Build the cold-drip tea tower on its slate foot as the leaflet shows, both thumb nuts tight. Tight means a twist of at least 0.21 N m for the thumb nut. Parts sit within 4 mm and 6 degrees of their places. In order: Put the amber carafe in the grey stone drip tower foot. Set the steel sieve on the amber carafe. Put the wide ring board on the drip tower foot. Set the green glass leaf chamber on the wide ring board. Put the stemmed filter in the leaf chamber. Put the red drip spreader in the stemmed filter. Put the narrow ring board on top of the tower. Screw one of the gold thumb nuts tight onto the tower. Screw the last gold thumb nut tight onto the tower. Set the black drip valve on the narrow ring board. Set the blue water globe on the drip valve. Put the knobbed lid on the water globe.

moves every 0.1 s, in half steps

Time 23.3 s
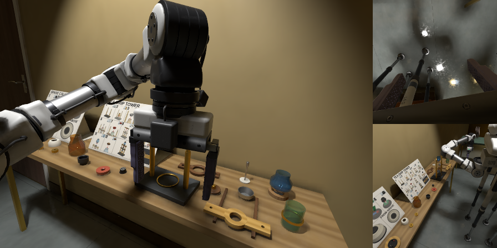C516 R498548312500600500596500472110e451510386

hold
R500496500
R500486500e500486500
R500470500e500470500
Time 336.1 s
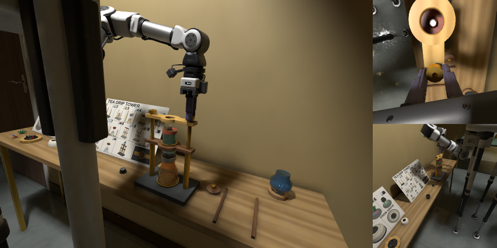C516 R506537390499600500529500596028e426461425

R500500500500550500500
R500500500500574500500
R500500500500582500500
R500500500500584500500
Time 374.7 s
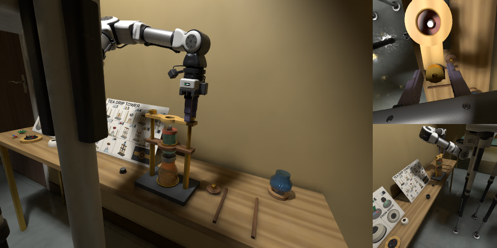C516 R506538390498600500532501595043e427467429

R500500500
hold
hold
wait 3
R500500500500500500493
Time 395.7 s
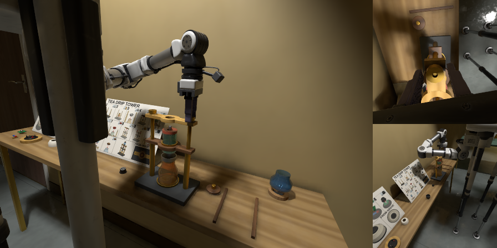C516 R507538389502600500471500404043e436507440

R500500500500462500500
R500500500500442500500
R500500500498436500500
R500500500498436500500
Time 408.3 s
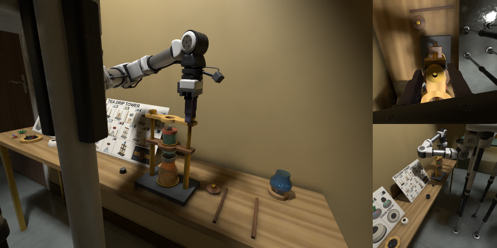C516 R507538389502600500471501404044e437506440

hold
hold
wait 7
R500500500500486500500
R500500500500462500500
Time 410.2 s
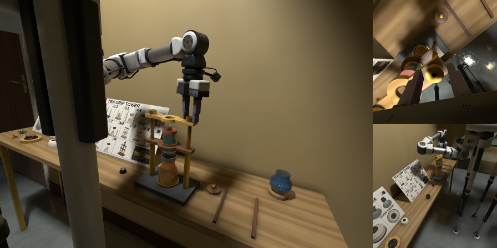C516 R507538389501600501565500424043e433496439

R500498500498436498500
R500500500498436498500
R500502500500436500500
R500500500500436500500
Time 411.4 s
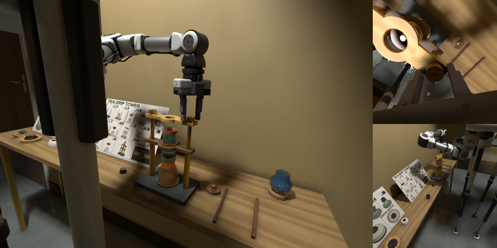C516 R507538389502600500587498550043e428480435

R500500500500434500500
R500500502500434500500
R500500500498436500500
R500500500498436500500
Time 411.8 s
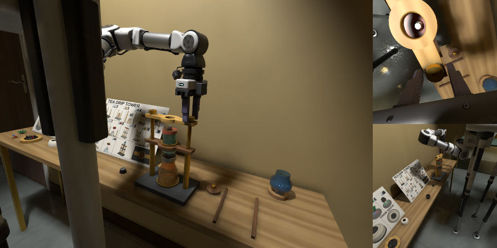C516 R507538389501600500555499584043e427473432

R500500500498436500500
R500500500500450500500
R500500500500474500500
hold
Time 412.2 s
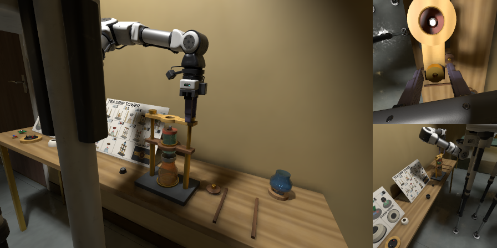C516 R507538390501600500528500596043e426468430

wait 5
R500500500500500500493
hold
hold
R500500500500500500504
hold
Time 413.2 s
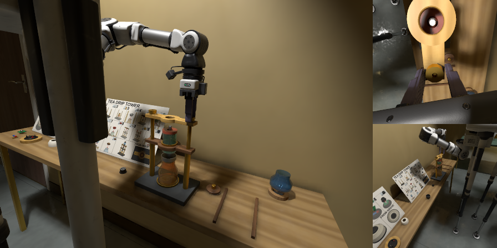C516 R507538390501600500529500596036e426469430

R500500500500500500493
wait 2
R500500500500500500504
hold
R500500500500500500493
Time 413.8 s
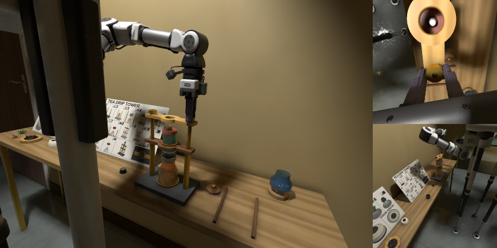C516 R507538390501600500529500596031e426469430

hold
hold
R500500500500500500504
R500500500500500500504
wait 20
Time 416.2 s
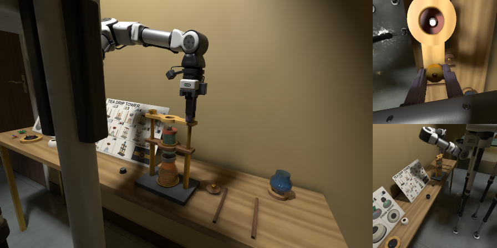C516 R507538390501600500528500596029e426468430

R500500500500518500500
R500500500502550500500
R500500500502576500500
R500500500500584500504
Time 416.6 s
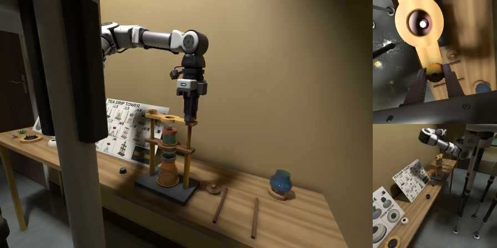C516 R507538390501600500555499583030e427473432

R500500500500584500500
R500500500502584500500
R502500500504584500504
R502502500502584500500
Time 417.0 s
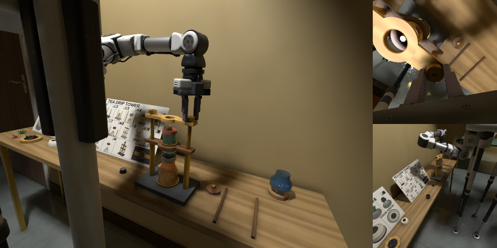C516 R507538389501600500590499544029e428481435

R500502500502584500504
R500500500500470500500
hold
hold
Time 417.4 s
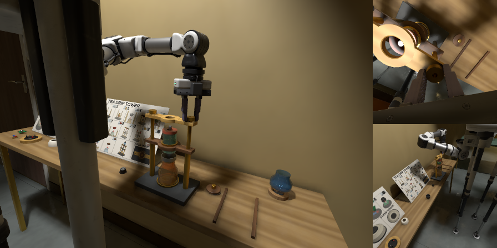C516 R507538390500600501594499535030e429481435

hold
hold
R500500500500500500515
R500500500500500500513
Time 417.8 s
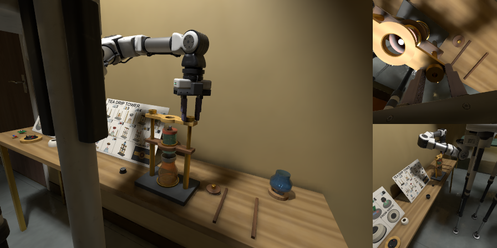C516 R507538389501600501593499536043e429481435

hold
hold
hold
hold
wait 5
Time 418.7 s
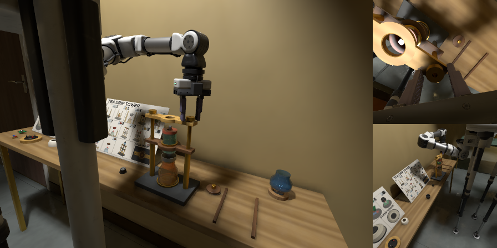C516 R507538390501600501593499536042e429481435

R500500500500486500500
R500500500500462500500
R500500500500442500500
R500500500500436500500
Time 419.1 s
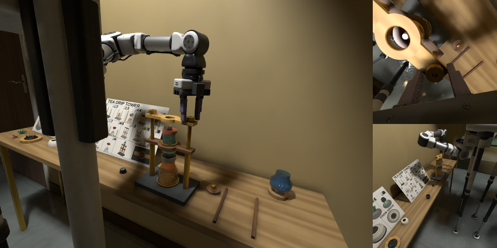C516 R507538390500600501582499557042e428478434

R500500500498436500500
R500500500498436500500
R500500500498448500500
R500500500500474500500
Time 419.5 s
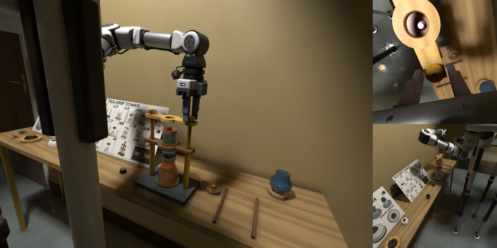C516 R507538390500600500551500586042e427472432

hold
R500500500500500500500
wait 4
R500500498500500500460
R500500498500500500460
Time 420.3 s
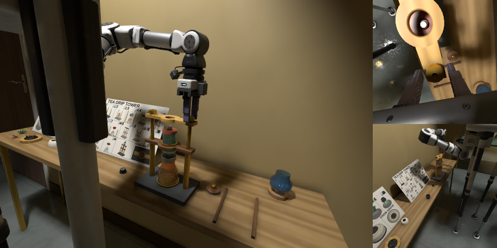C516 R507538390500600500548500588042e427472432

R500500500500500500460
hold
hold
R500500500500500500470
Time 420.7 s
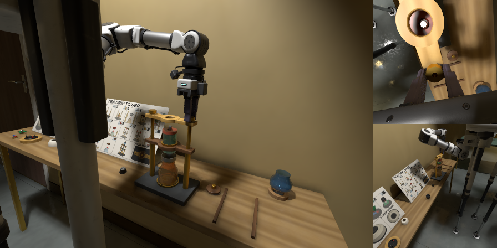C516 R507538390500600500548500588030e427472431

hold
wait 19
R500500500500506500500
R500500500500514500500
R500500500500520500500
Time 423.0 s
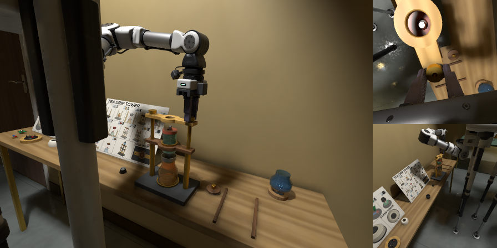C516 R507538390500600500553500585030e427472432

R500500500500520500500
R500500500500516500500
R500500500500510500500
R500500500500508500500
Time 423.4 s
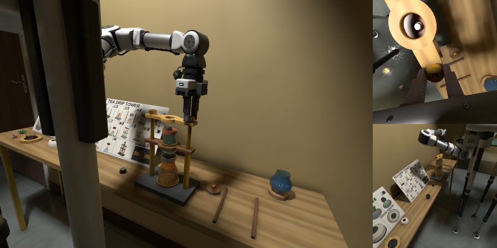C516 R507538390500600500561500579029e427474432

R500500500500508500500
R500500500500508500500
R500500500502508500500
R500500500502508500500
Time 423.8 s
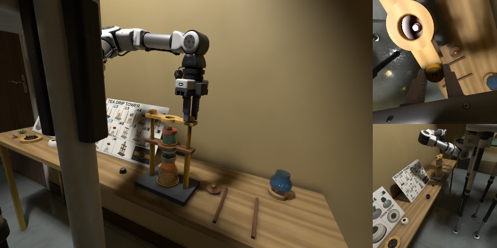C516 R507538390500600501565499576029e427474433

R500500500500508500500
R500500500500512500500
R500500500500518500500
R500500498500522500500
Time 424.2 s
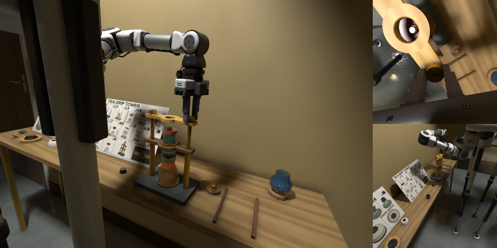C516 R507538390500600501573499569029e428475433

R500500498500522500500
R500500500500522500500
R500500500500522500500
R500500500500522500500
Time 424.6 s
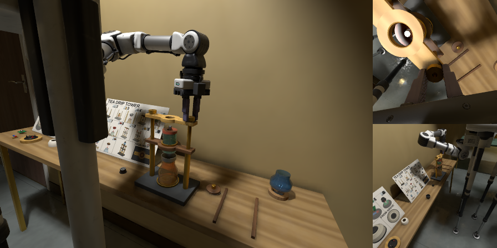C516 R507538390500600500582499557028e428478434

R500500500500524500500
R500500500500498500500
hold
hold
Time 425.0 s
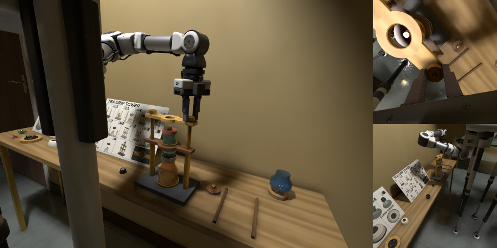C516 R507538390500600501583499555027e428478434

hold
hold
R500500500500498500515
hold
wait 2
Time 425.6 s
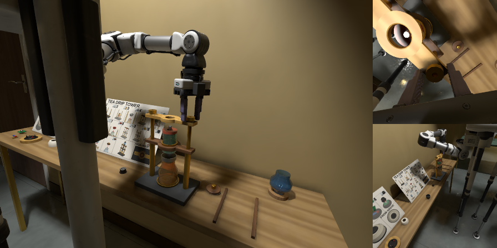C516 R507538390500600501583499556042e428478434

hold
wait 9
R500494500
R498484500500500500503
R494472506
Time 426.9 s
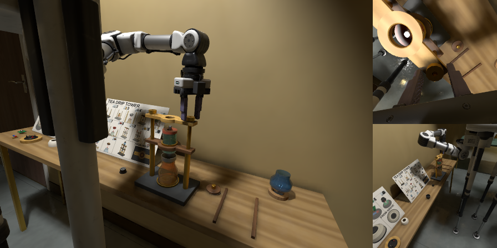C516 R507537390500600501583499556042e428477434

R486464512500500500507
R470462527
R455466539500500500509
R441476553
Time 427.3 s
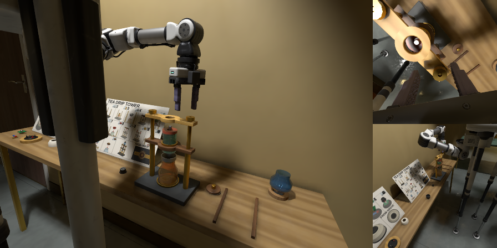C516 R501529394501600501583499556055e419477433

R433486559500500500504
R427494561
R421498559
R419502553
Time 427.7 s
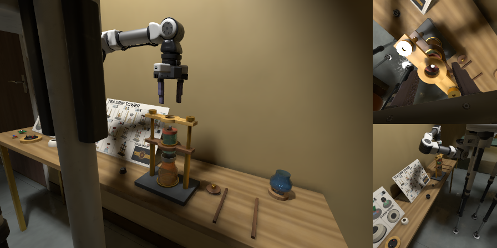C516 R486527407501600500583499556059e399484429

R417506548500500502504e401508448
R415510542e403502438
R413512538e405506432
R411514534e413516432
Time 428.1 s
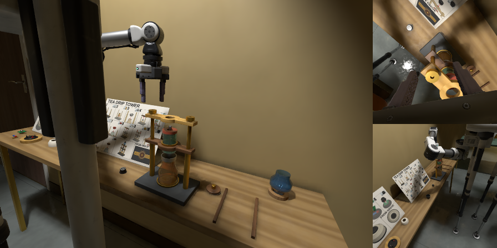C516 R469529415501600500583499556063e379487417

R411518532500498500503e414500418
R412522528
R412528526e435530425
R414536524500500502500e441538427
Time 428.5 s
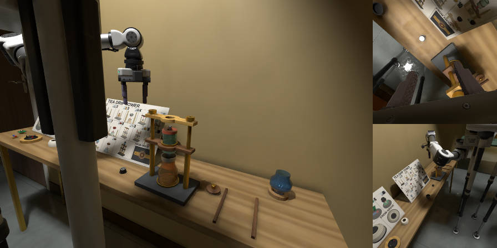C516 R450534421501600500582499557066e363491401

R418542522e446512417
R420548515e453514419
R422552513
R424558513
